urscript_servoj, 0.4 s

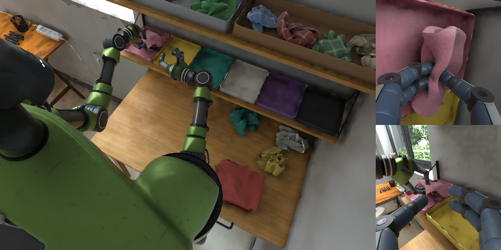R joints -18 27 79 80 -74 22, 689 168 1250, 64 76 -10, 76 -65 0, 28, tips 0 -23 146, 12 22 146, -12 22 146. L joints 17 27 83 34 -35 147, 794 379 1165, 65 -1 -76, 76 -3 65, 3, tips 0 7 144, 12 -12 145, -12 -15 145. Torso joints 787. Base. Camera 4 -274 2017, 45 22 -86, 46 -89 1
servoj([-0.3226, 0.4734, 1.3873, 1.3988, -1.2848, 0.3868]) # right
rq_move(198) # right
set_thumb([0.000, -0.023, 0.146]) # right
set_index([0.012, 0.022, 0.146]) # right
set_middle([-0.012, 0.022, 0.146]) # right
servoj([0.3046, 0.4636, 1.4536, 0.5957, -0.6069, 2.5575]) # left
rq_move(248) # left
set_thumb([0.000, 0.007, 0.144]) # left
set_index([0.012, -0.012, 0.145]) # left
set_middle([-0.012, -0.015, 0.145]) # left
set_torso([0.787])
set_base([0.000, 0.000, 0.0000])

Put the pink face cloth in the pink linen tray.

set_index([0.012, 0.022, 0.147]) # right
set_middle([-0.012, 0.022, 0.147]) # right
servoj([0.3079, 0.4592, 1.4805, 0.5134, -0.7010, 2.6255]) # left
rq_move(255) # left
set_thumb([0.000, -0.009, 0.135]) # left
set_index([0.012, 0.000, 0.140]) # left
set_middle([-0.012, -0.003, 0.141]) # left
set_base([0.000, 0.000, -0.0001])
